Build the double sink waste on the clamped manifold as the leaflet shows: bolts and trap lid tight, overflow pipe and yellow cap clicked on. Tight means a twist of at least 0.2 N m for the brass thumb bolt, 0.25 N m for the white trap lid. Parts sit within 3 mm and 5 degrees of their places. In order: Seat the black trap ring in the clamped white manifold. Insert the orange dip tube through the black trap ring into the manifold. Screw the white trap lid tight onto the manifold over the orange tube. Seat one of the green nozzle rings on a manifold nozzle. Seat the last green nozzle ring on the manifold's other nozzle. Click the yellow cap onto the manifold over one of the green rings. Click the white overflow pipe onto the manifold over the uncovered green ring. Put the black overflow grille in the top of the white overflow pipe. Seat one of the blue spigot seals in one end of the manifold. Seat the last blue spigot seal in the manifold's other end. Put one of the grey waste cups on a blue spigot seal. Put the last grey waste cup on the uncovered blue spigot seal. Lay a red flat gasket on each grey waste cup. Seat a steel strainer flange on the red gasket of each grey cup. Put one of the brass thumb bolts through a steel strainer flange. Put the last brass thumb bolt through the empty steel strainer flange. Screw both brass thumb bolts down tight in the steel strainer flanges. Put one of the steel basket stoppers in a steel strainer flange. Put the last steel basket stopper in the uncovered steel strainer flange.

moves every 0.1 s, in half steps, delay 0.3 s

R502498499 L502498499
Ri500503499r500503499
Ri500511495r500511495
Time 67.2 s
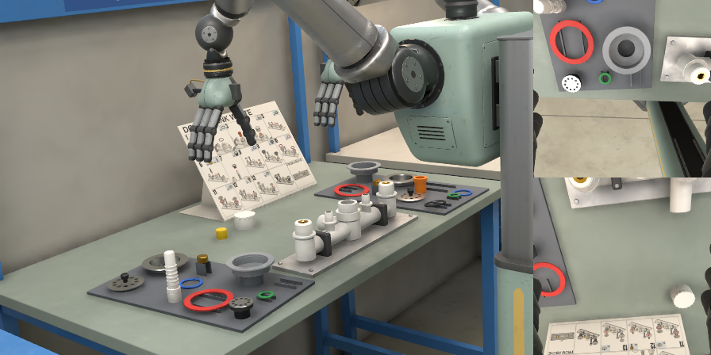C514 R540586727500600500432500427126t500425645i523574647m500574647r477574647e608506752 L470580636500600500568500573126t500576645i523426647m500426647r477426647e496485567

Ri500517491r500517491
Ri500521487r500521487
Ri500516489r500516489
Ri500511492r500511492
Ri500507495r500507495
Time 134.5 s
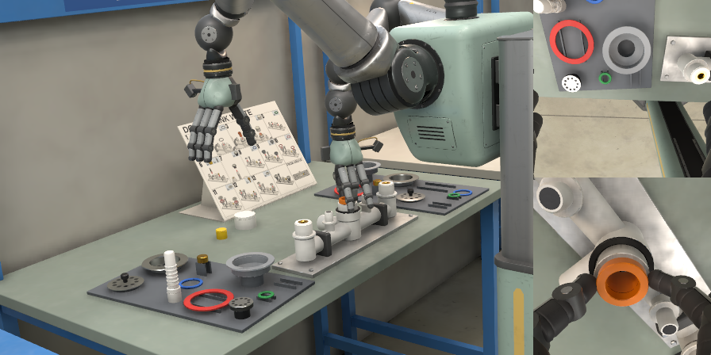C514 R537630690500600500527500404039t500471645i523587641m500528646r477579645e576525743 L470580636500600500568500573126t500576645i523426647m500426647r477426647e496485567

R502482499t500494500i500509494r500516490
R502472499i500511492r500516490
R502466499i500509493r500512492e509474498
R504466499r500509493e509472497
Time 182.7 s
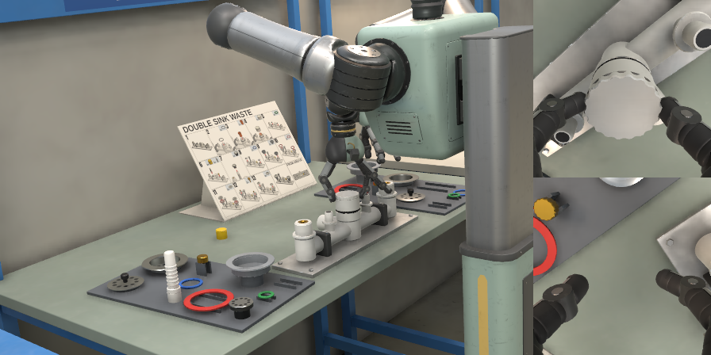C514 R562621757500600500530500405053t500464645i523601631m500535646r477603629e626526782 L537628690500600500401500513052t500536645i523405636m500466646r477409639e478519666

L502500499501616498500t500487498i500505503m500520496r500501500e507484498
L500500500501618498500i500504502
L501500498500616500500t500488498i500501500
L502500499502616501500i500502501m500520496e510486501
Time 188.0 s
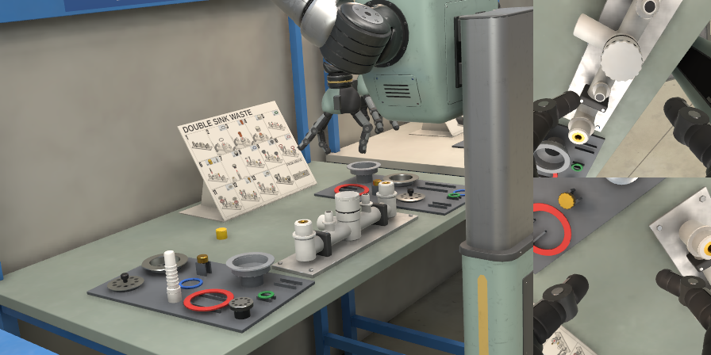C514 R562599757500600500530500405053t500464645i523601631m500535646r477603629e626503782 L537597691500600500596500470066t500543645i523398629m500459647r477399631e486478661

R499458496e498462499 L501460496e499462502
R499460496e498462501 L501462496e498464501
R501460498e500460500 L499460496e498462501
R501462498e499460502 L499462498e499462504
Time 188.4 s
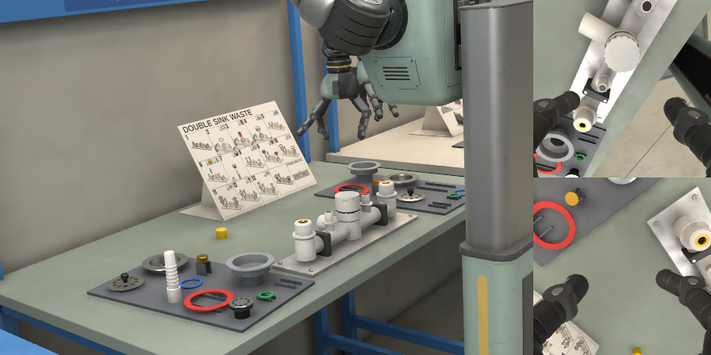C514 R562590757500600500530500405053t500464645i523601631m500535646r477603629e626495782 L537588691500600500596500470066t500543645i523398629m500459647r477399631e486469661

R499470496e495464503 L501472496e500468508
R499482496e496478501 L501484496e500482506
Le498496501
R501498498
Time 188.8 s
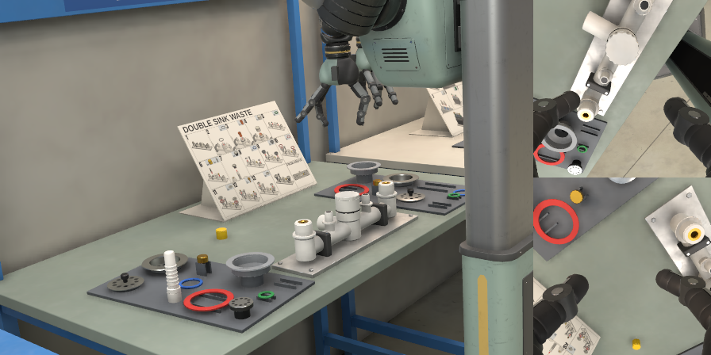C514 R562582757500600500530500405053t500464645i523601631m500535646r477603629e626486782 L537581691500600500596500470066t500543645i523398629m500459647r477399631e486461661

hold
hold
hold
R512504495500492500500t500503500i500502498m500497500 L481504492500484500500t500497500m500503500r500498498
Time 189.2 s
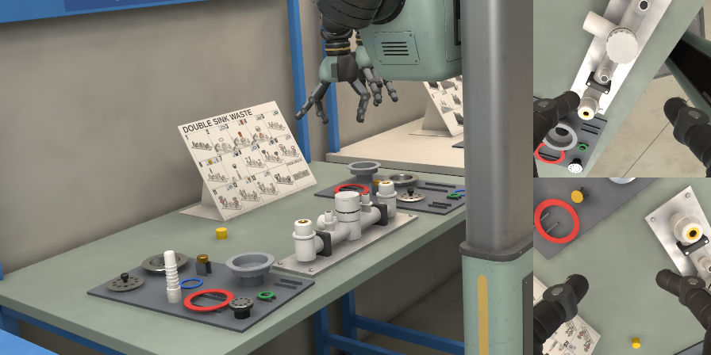C514 R562582757500600500530500405053t500464645i523601631m500535646r477603629e626485782 L536580691500600500596500470066t500543645i523398629m500459647r477399631e486461662

R523514494500482500500t500502500r500500501 L460512486500464500500t500493500m500507500
R533524495500476500500t500506500i500499500m500491499r500496503 L449520476500446500500t500490500m500505500
R541532495500470500500t500502500i500502498m500498500r500499500 L443522468500436500500t500495500m500505500
R547538495502464501500t500503500m500497500 L439526465500428500500t500495500m500505500e454522457
R554542495502460501500t500500501m500502501 L441526466500426500500t500499500m500503500e457522456
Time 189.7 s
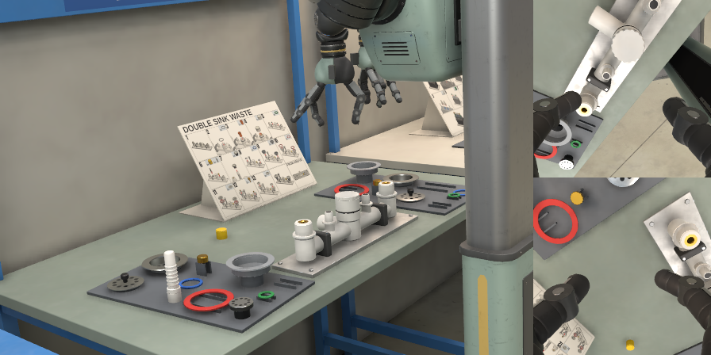C514 R565584757500600500538500408049t500465645i523600631m500532646r477603629e630488782 L531582689500600500599500488059t500540645i523398629m500463647r477400632e480464658

R556546496500458500500t500500501r500504496 L443528460500424500500t500492499i500502502m500511498r500499499e455528453
R554546495500460500500t500499500i500504496 L446528457499426502500t500498500i500499500m500502500r500497497e456528451
R554546495500460500500m500501500 L447530453499426502500t500494499i500501501m500509498r500498498e454540445
R552546494500458500500i500503498e555546483 L451532448500426500500t500501501i500499499m500497501r500496496e445566432
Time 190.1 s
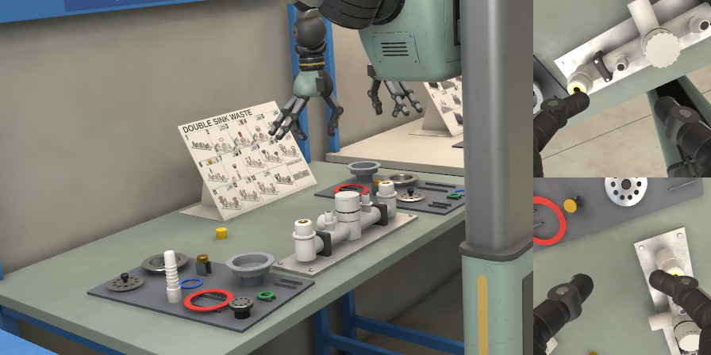C514 R576593757500600500562500422044t500468645i523599632m500530647r477598633e640496782 L518588682501600500591499542050t500535645i523398629m500467647r477400632e470469648

R550544494502460501500r500504496e556548479 L455534449502426501500t500501500r500497497e444578423
R552544494502462501500i500503497e555540475 L457534450501426502500r500497498e458568429
R552546494502460501500e554534472 L457532448499426502500e465570421
R549546496500462500500e548528472 L459530448500428500500r500496496e471570408
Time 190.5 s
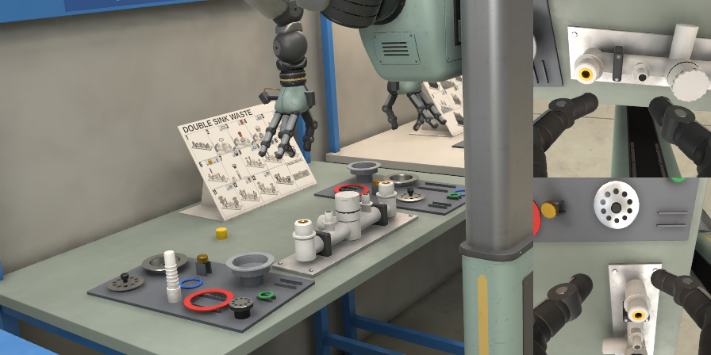C514 R588604756500600499583500445046t500467645i523600631m500531647r477598634e653505778 L507595672501600500554500584041t500531645i523398630m500472646r477401632e458482633

R549548498500462500500t500501500r500504497 L460532444500426500500e482562407
R548550500502462501500 L461532441499426502500
R546550499502464501500 L465532442499426502500
R547554497500466500500r500504496 L469532443500426500500e505546414
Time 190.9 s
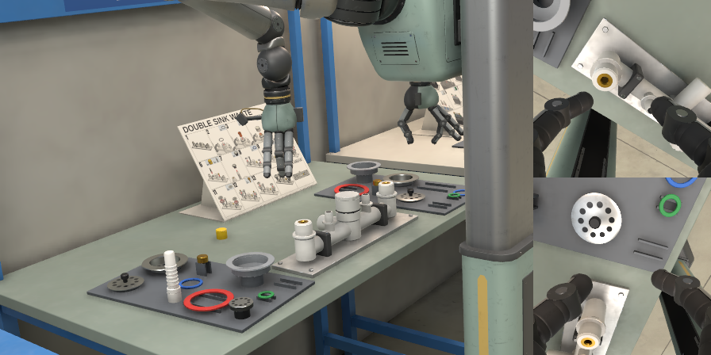C514 R599614756500600499596500471046t500467645i523602629m500531647r477597634e664511771 L497603661500600500500500600045t500532645i523397629m500469647r477399630e452496613

R543556496500468500500 L476532441500426500500e510548409
R541558495502470501500r500504497 L479534437500426500500e515536413
R537556496500474500500r500503498 L480536435500426500500e527538410
R530548496500480500500r500503497 L481536436500426500500e531534411
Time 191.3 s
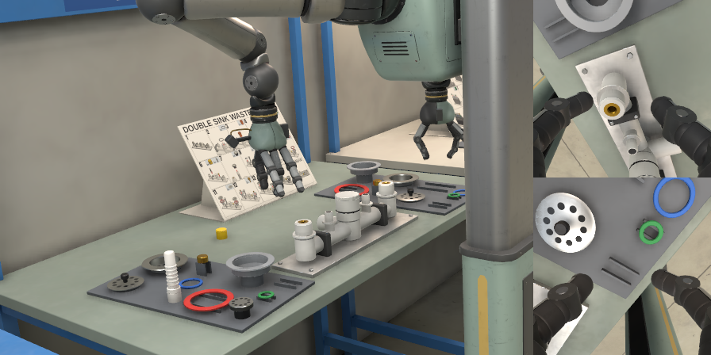C514 R609626756500600500600500498046t500467645i523603629m500531647r477600632e670513767 L490610649500600500446500584045t500532645i523397629m500469647r477397629e453505593

R520540496500488500500 L484542433499426502500
R511530497501494502500r500502498 L487546431499424502500e538528420
R504516499 L489548430500424500500
R505504497500500500500 L493548427500426500500
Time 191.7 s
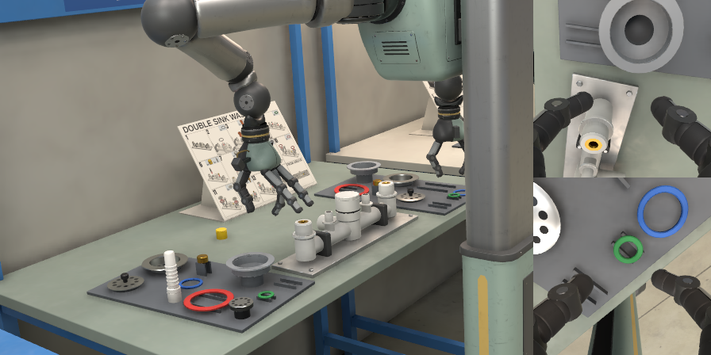C514 R616639755500600500599500516046t500468645i523603629m500531647r477600631e669514768 L485619634500600500406500535045t500532645i523397629m500469647r477397629e459512574

L499550427502430501500
L505556428502432501500
L507556448500450500500
L508550467500470500500
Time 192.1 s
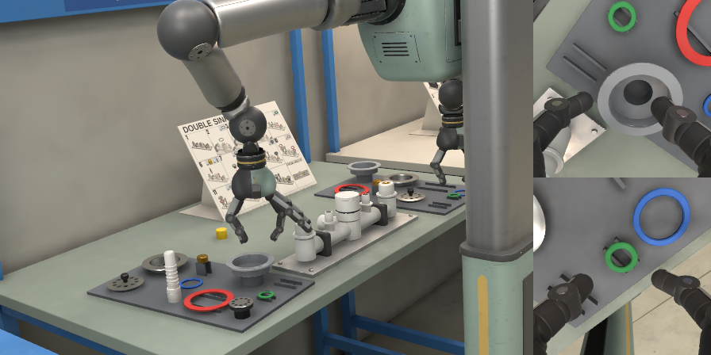C514 R617642755500600500599500517046t500468645i523603629m500531647r477601631e669515768 L483629620500600500401500485045t500532645i523397629m500469647r477397629e469516558

L504528487500488500500
L502508494
L502498499
hold
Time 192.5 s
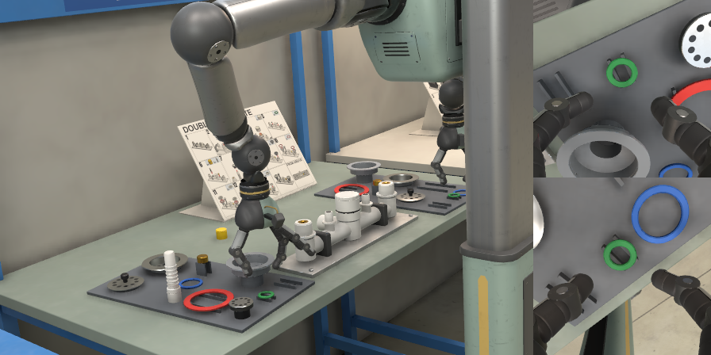C514 R617641755500600500599500517046t500468645i523603629m500531647r477601630e669515768 L484641610500600500411500454045t500532645i523397629m500469647r477397629e471517555

hold
hold
R500500500
L501498502
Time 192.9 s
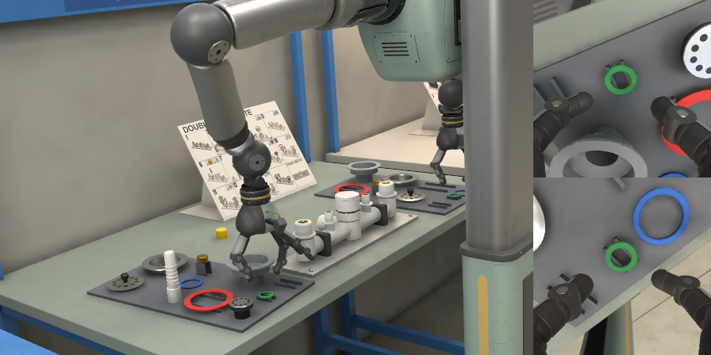C514 R617641755500600500599500517046t500468645i523603629m500531647r477601630e669515768 L484641610500600500411500454045t500532645i523397629m500469647r477397629e471517555

hold
hold
hold
R502512501 L500514500494498498500
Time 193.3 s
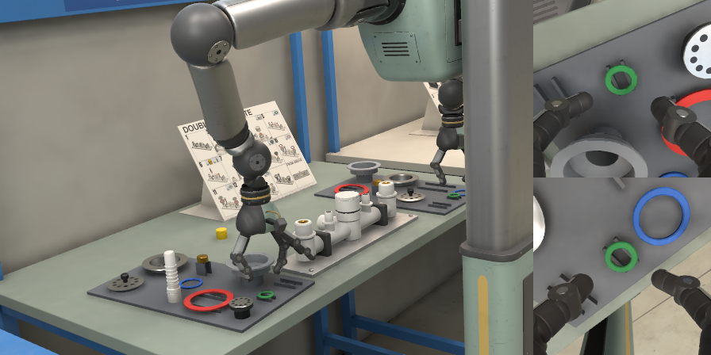C514 R617642755500600500599500517046t500468645i523603629m500531647r477601630e669515768 L484641610500600500411500454045t500532645i523397629m500469647r477397629e471517555

R501526502 L500530500488498497500e473528542
R499536502e475516515 L502538501491500495500e478530537
R502538501e478520512 L502538499e488524526
R505530497e483518508 L501530496e491512516
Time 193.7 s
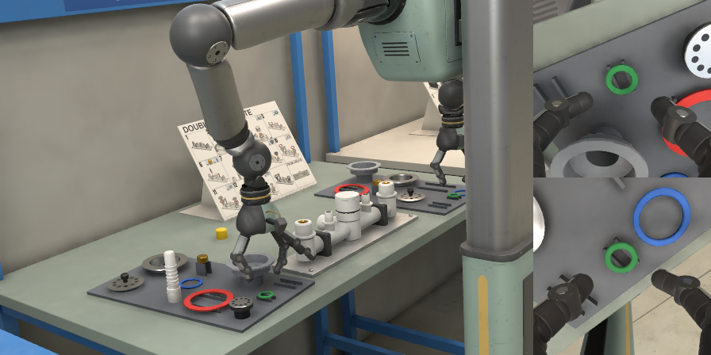C514 R617644755500600500599500517046t500468645i523603629m500531647r477601630e666516770 L484643610501600497411500454045t500532645i523397629m500469647r477397629e468520560

R501520496e488512507 L504520495
R501510496e493508504 L501510496
hold
L500500500
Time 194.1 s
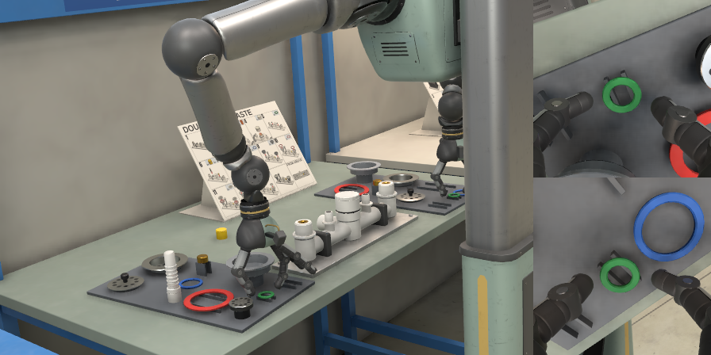C514 R617651756500600500599500517046t500468645i523603629m500531647r477601630e662519772 L485650610503600494411500454045t500532645i523397629m500469647r477397629e466524564

hold
hold
hold
R500500500t500504500m500496500r500501499 L502502499t500497500m500504500
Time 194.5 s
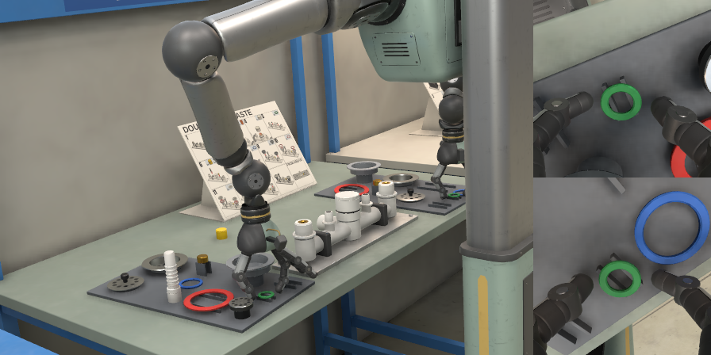C514 R617652756500600500599500517046t500468645i523603629m500531647r477601630e662520772 L485651610503600494411500454045t500532645i523397629m500469647r477397629e466524564

R499500502t500505500m500495500 L504506499t500495500m500505500
Rt500505500m500495500 Lm500505500
R500500500t500502500m500498500r500502498 Lt500495500m500505500
Rt500504499i500498502m500494499r500501499 Lt500499500m500503499r500501501
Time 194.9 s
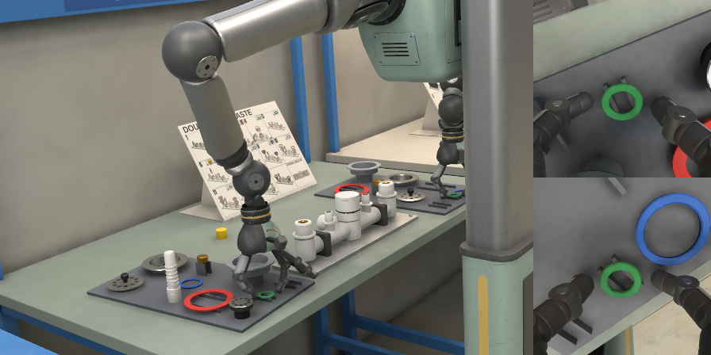C514 R617652756500600500599500517041t500470645i523603629m500528647r477601631e662520772 L485652610503600494411500454041t500531645i523397629m500472647r477397629e466525565

Rt500502500i500500501m500498500r500502498 Lt500497500i500504504m500506499r500503503
Rm500498500 L502500499i500500501m500501500r500500501
Rt500503499i500497502m500496499r500501499 Li500501501m500504499r500501501
Rt500501500i500500499m500499500r500503497 Lt500498499i500502502m500504499r500503503
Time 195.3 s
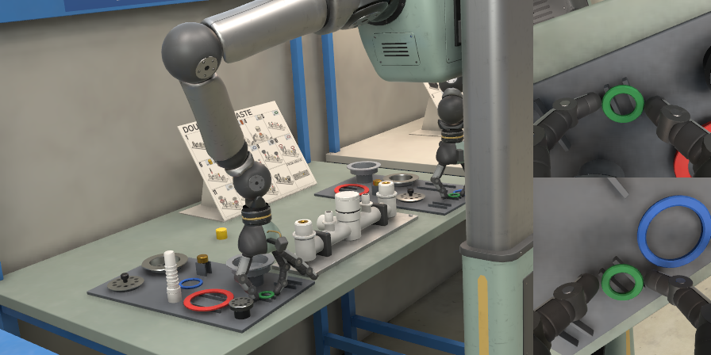C514 R616652756500600500599500517032t500473645i523602630m500524646r477600632e662520772 L485652610503600494411500454033t500527645i523398629m500477646r477398629e466525565

Rt500503499i500500499m500495499r500501499 Lt500497500i500503503m500505499r500504503
R501494498i500501499r500499500 L501496498t500497499i500503502r500503502
R501490498i500499500r500499501 L501492498i500503502
R501486498r500499500 L502486499i500502502r500505503
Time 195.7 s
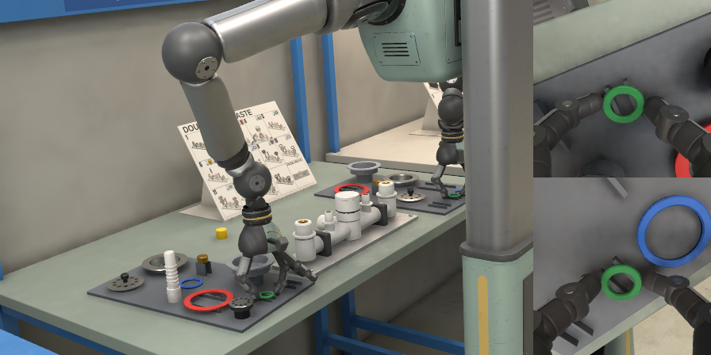C514 R616652756500600500599500517031t500474645i523598633m500523646r477599633e662520772 L485652610503600494411500454030t500526645i523401632m500478646r477401633e466525565

R501482498t500502500m500497499r500501499 L502482499i500504503m500503499r500505503
R501478498 L502478499t500498500r500503502
R502476501r500498502 L501476498i500501500
R500484500i500505496m500498500r500498502 L501484498i500500499r500499500
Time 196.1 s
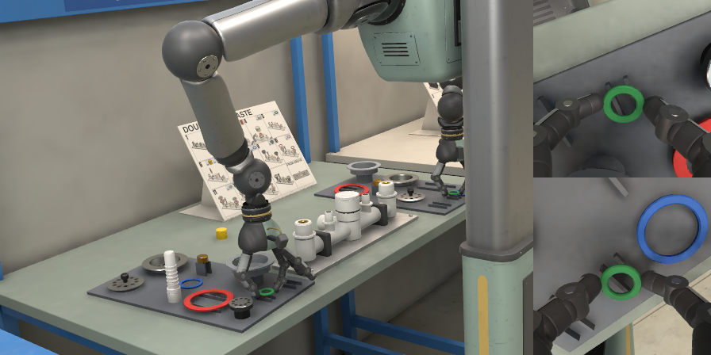C514 R616649756499600500599501517030t500474644i523593637m500522646r477596635e663519771 L485650610503600494411500454030t500526644i523404635m500478646r477407636e466523564

Rt500502500m500499500r500499500 L501494498i500499499
Rt500501500i500506495r500503497
Ri500506495r500504496 Lm500502500r500499499
R502498499m500499500r500506495 Li500499500
